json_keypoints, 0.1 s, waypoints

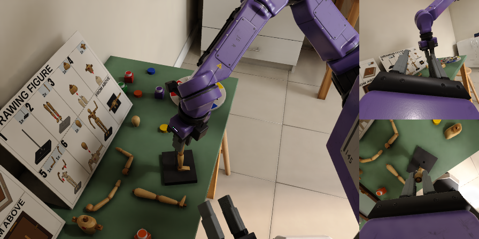R 508 -159 132, 17 -17 -97, -71 -70 0, 20. L 446 63 193, 35 -86 37, -73 -50 -47, 52. Base. Camera 527 435 807, -2 -71 -71, -100 2 0
{"right": {"points": [488.2, -138.4, 248.6, 522.6, -144.5, 132.1, 494.0, -172.6, 132.0]}, "left": {"points": [403.9, 166.6, 147.8, 419.5, 45.4, 175.8, 472.0, 81.5, 209.6]}, "base": [0.0, 0.0, 0.000]}

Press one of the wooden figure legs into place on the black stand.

{"right": {"points": [488.0, -138.4, 249.6, 514.6, -151.4, 132.9, 500.4, -165.4, 132.9]}, "left": {"points": [403.8, 166.7, 148.3, 419.5, 45.6, 176.3, 471.9, 81.6, 210.1]}, "base": [-0.1, 0.0, -0.001]}
